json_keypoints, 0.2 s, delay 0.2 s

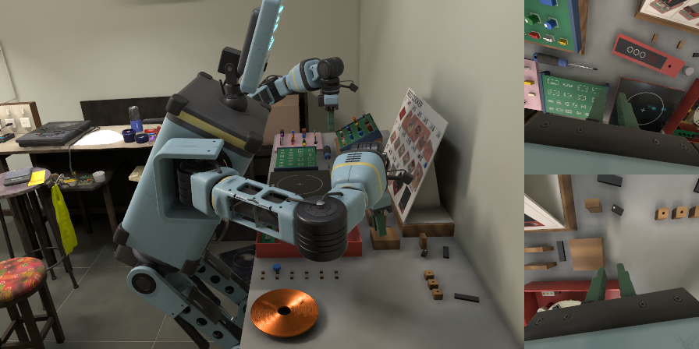R 502 -156 81, 18 4 -98, 19 -98 -1, 21. L 409 383 196, 0 0 -100, -1 -100 0, 21. Base. Camera 323 -1150 673, -11 91 -39, 99 9 -7
{"right": {"points": [480.1, -161.0, 198.6, 497.9, -135.9, 80.8, 505.5, -175.9, 80.5]}, "left": {"points": [409.5, 383.6, 315.6, 408.9, 362.9, 195.7, 409.2, 403.6, 195.6]}, "base": [0.0, 0.0, 0.000]}

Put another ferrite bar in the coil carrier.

{"right": {"points": [545.8, -227.2, 197.6, 568.5, -206.7, 79.8, 568.6, -247.4, 79.8]}, "left": {"points": [409.4, 383.7, 315.4, 408.6, 363.0, 195.5, 409.0, 403.7, 195.4]}}
